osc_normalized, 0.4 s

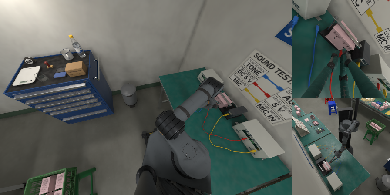R 579 -311 65, 43 -74 -53, 26 -46 85, 14. Base. Camera 7 187 853, 51 14 -85, 26 -97 0

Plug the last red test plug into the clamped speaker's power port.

[0.003, -0.011, -0.004, 0.000, 0.000, 0.000, 0.99, 0.000, 0.000, 0.000]
